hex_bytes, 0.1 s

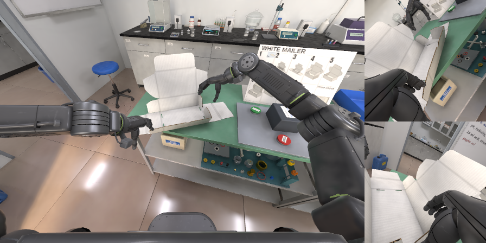R 118 347 470, -25 96 -15, -83 -13 54, 66, tips 13 0 104, 17 79 106, 4 79 105, -11 79 102, -23 77 91. L -144 375 259, 0 100 0, -47 0 -88, 81, tips 13 11 103, 17 -86 105, 3 -89 105, -11 -90 102, -24 -87 86. Base. Head 0 48. Camera 1272, 0 75 67, 100 0 0

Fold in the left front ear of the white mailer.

8418568478547AC7492D0800800800800800800800800800800800800800800800800800800800800800000800800800800800800800800800800800800800800800800800800800800
